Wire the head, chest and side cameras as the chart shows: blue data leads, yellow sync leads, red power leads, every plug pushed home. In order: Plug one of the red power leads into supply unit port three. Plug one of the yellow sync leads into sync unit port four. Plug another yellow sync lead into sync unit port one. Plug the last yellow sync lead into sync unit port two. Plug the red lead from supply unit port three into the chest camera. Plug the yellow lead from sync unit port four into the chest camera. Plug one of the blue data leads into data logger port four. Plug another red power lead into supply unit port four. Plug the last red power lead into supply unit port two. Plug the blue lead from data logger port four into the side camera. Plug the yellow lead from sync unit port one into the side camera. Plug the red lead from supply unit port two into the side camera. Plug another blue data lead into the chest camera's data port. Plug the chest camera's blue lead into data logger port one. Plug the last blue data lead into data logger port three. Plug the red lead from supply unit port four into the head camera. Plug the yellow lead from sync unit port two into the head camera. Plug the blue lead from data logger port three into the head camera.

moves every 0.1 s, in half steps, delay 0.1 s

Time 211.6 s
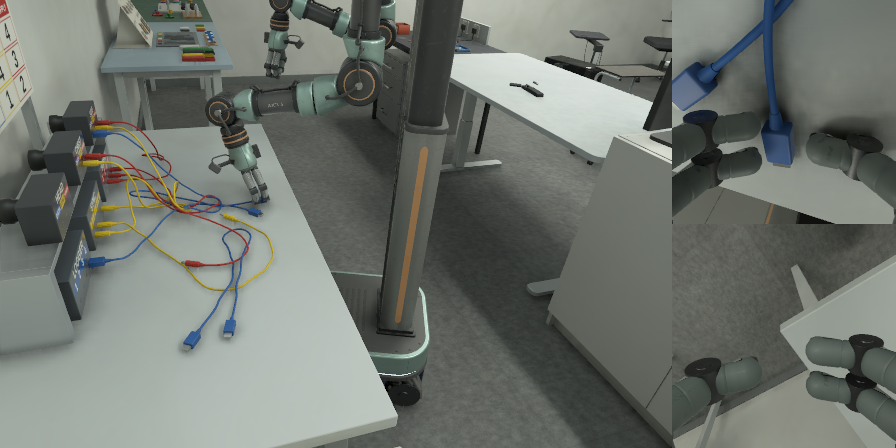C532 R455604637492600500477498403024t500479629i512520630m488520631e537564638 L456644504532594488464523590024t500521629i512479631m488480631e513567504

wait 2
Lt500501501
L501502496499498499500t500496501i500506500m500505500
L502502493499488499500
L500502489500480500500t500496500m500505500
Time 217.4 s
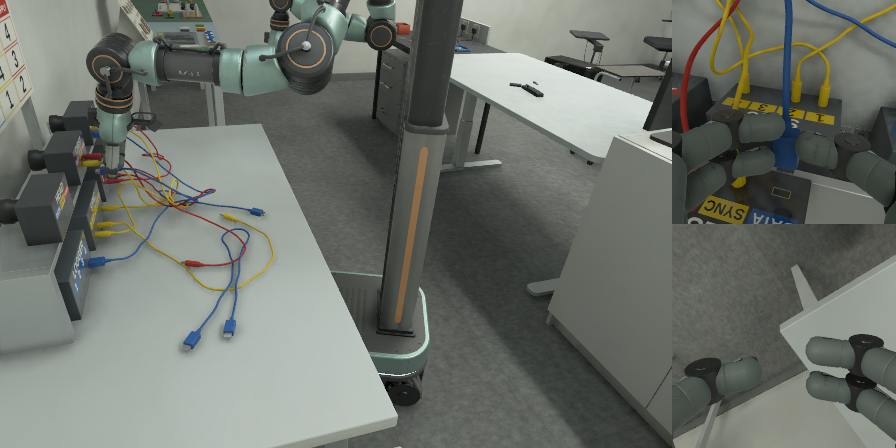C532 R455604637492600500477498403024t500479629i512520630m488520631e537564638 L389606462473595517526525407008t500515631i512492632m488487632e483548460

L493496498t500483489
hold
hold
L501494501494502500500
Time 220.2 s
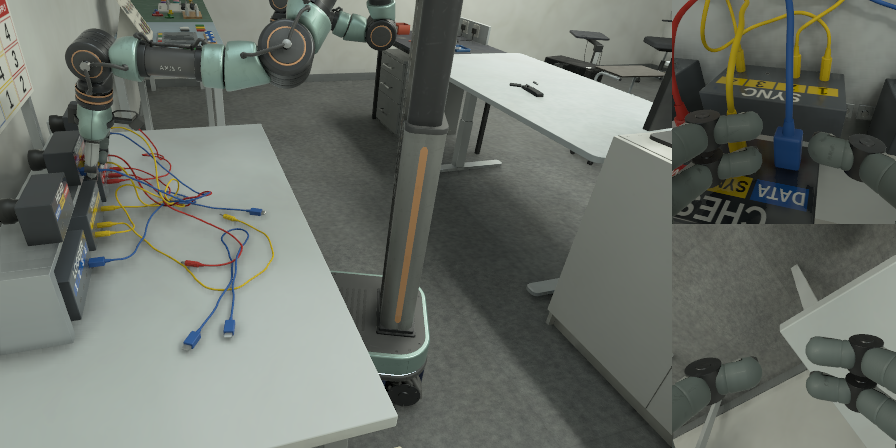C532 R455604637492600500476498403024t500479629i512520630m488520631e537564638 L383605461474596513524520405025t500522630i512480631m488480631e479547463

L531470509
L547462511500498500500
L556464515500490500500
L562472515500478500500
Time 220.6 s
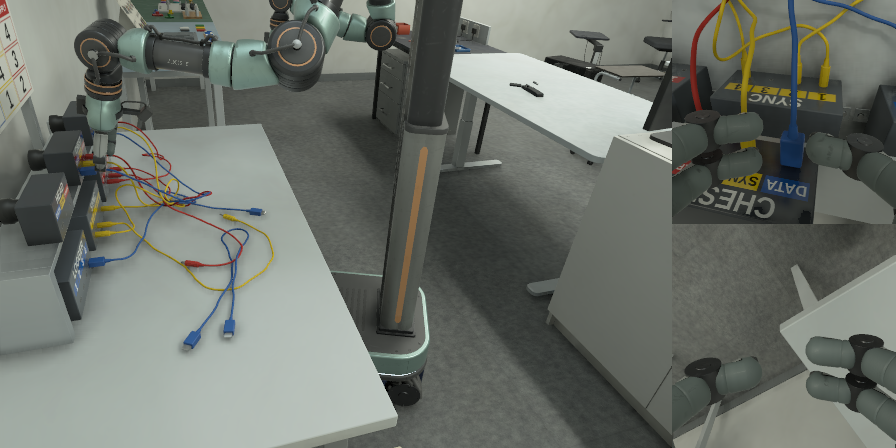C532 R455604637492600500477498403024t500479629i512520630m488520631e537564638 L392598463473596512527519406024t500521630i512480630m488480630e488547456

L563482517501470499500
L562490515500462497500
L559496515500456497500
L558500516500454497500
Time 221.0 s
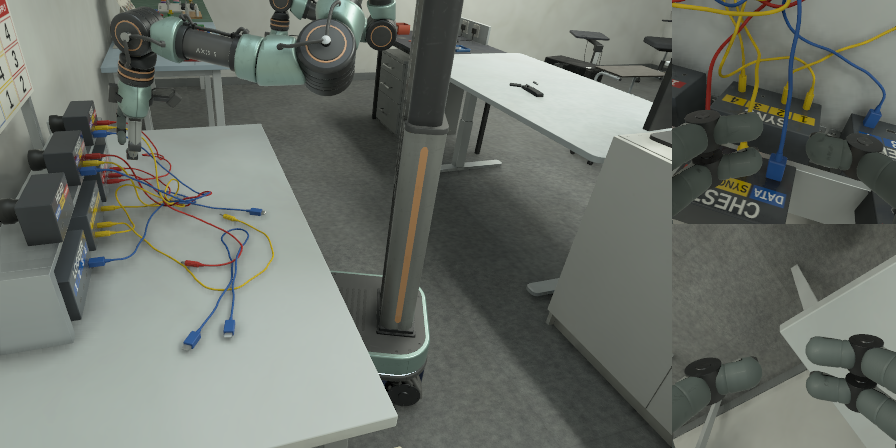C532 R455604637492600500476498403024t500479629i512520630m488520631e537564638 L403596465472596506548519414024t500521630i512480630m488480630e500545449

L558500516500450497500
L558502519501446496500
L558506522501444496500
L559512526501438496500
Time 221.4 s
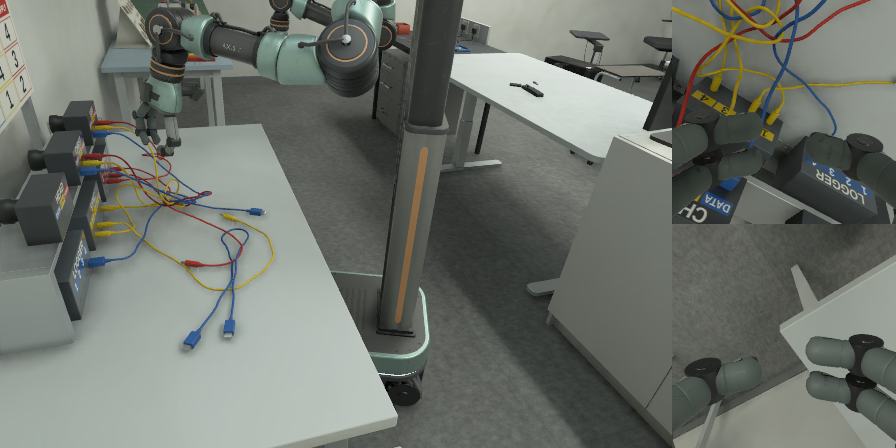C532 R455604637492600500476498403024t500479629i512520630m488520631e537564638 L415597469474596496576518437024t500521630i512480630m488480630e508546449

L560516531501432496500
L560520536501426496500
L560524539503420494500
L563526539503418494500
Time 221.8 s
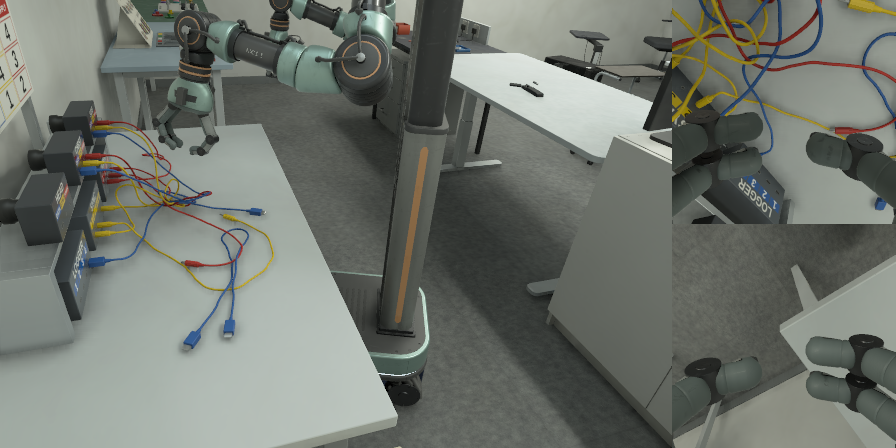C532 R455604637492600500476498403024t500479629i512520630m488520631e537564638 L429601476483597485598515489024t500521630i512480630m488480630e514555461

L566530539501416496500
L560536536499418496500
L555546533499418496500
L546554528499422496500
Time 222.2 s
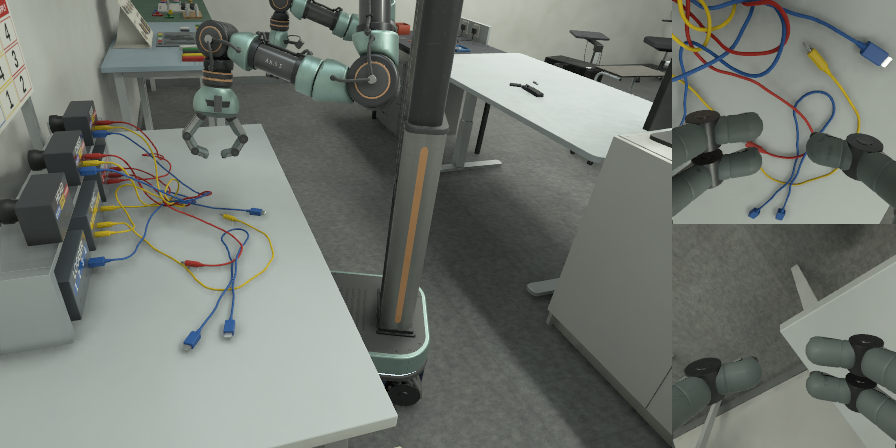C532 R455604637492600500476498403024t500479629i512520630m488520631e537564638 L442609483497598479587512548024t500521630i512480630m488480630e520563479

L541558522496426496500
L535562519496430496500
L531564517496434496500
L529560516497438494500
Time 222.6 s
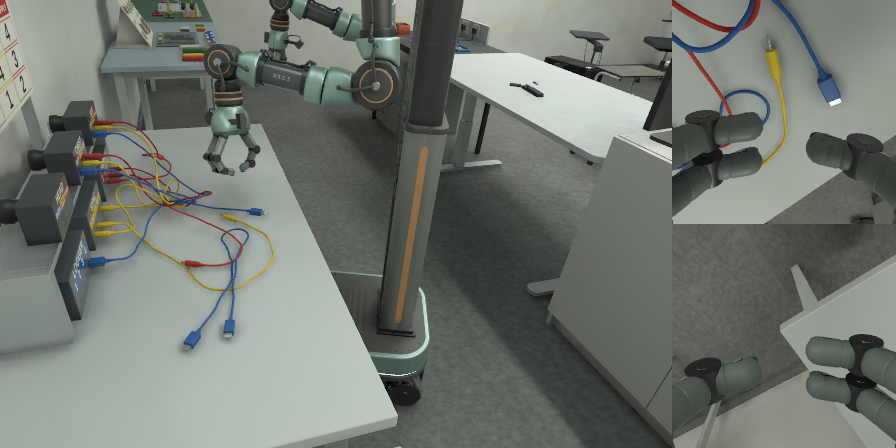C532 R455604637492600500476498403024t500479629i512520630m488520631e537564638 L449621487510597479557512581024t500521630i512480630m488480630e521565489

L527552513497444494500
L522542512499454496500
L517530509499468496500
L508514503499484499500
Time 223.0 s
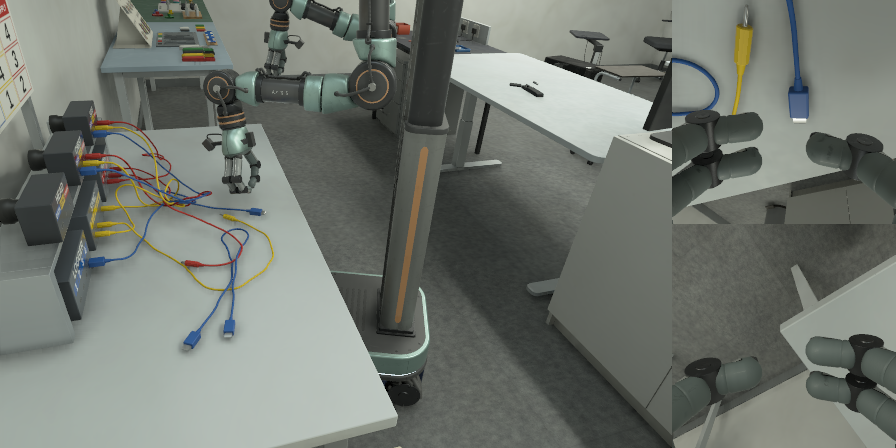C532 R455604637492600500476498403024t500479629i512520630m488520631e537564638 L454631490522596483524512596024t500521630i512480630m488480630e519566492

hold
L503498500
hold
hold
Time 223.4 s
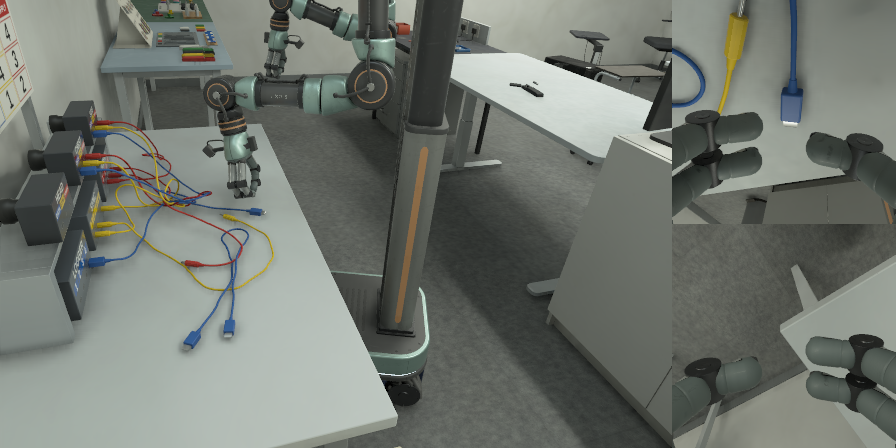C532 R455604637492600500477498403024t500479629i512520630m488520631e537564638 L455633490523596483520512597024t500521630i512480630m488480630e520566492

L501528496500498500500t500499500i500501500m500501500
L500556492499496501500t500498499
L500560494499496501500t500500499i500500501m500500501
L501548499t500499500i500501500m500501500
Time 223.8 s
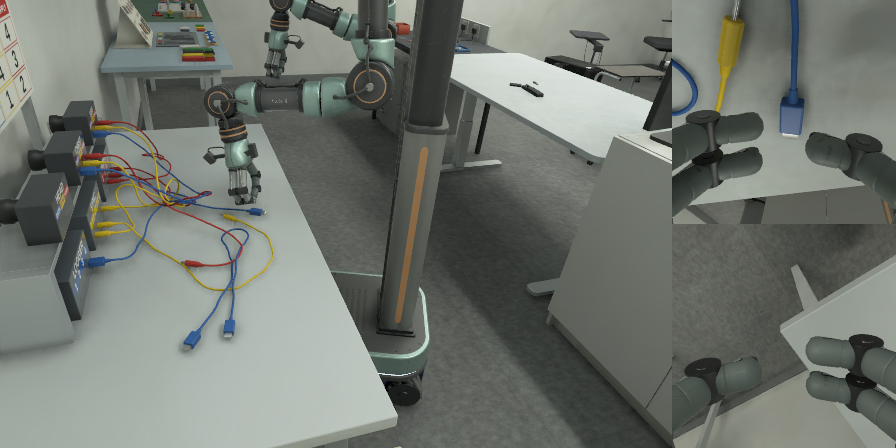C532 R455604637492600500476498403024t500479629i512520630m488520631e537564638 L455640489523596483518513597022t500520629i512481630m488481630e518566493

L503526500
hold
hold
L503500500
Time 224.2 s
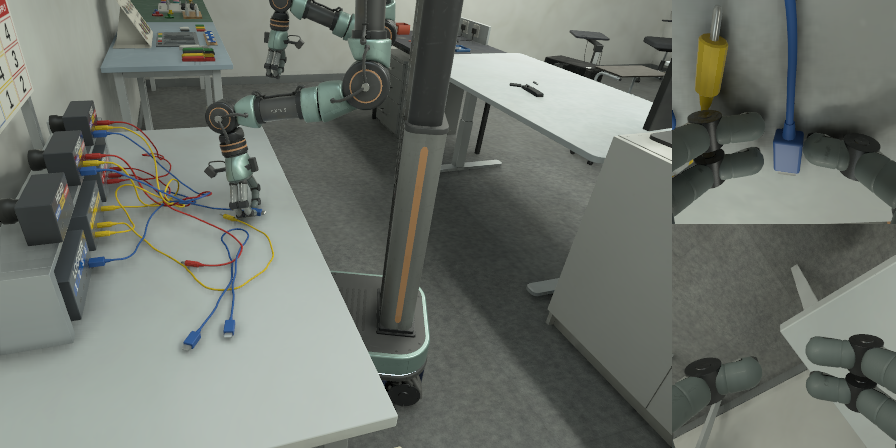C532 R455604637492600500476498403024t500479629i512520630m488520631e537564638 L455645489523596483518513598021t500519629i512481631m488481631e517566493

Lt500501501
hold
Lt500496501i500505500m500505500
hold
Lt500496500i500505500m500505500
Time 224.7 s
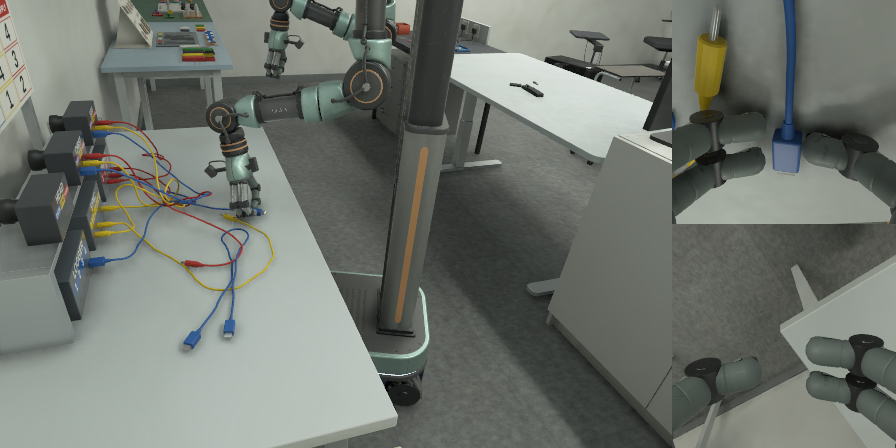C532 R455604637492600500476498403024t500479629i512520630m488520631e537564638 L455645489522596483518513598015t500517630i512484631m488484631e517566493

L501500499t500497500i500505500m500505500
Lt500502500i500505500m500500499
Li500505500
Li500505500m500499500
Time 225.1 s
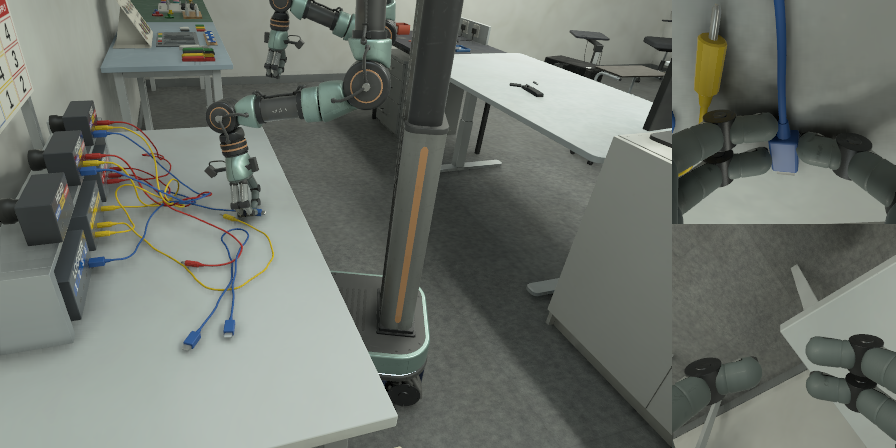C532 R455604637492600500477498403024t500479629i512520630m488520631e537564638 L455645489523596483518513598012t500517629i512490631m488485630e517566493

Lt500496499i500502499m500503499
Lt500489494i500506496m500509496
Lt500482490i500511493m500514493
Lt500483489i500513492m500514492
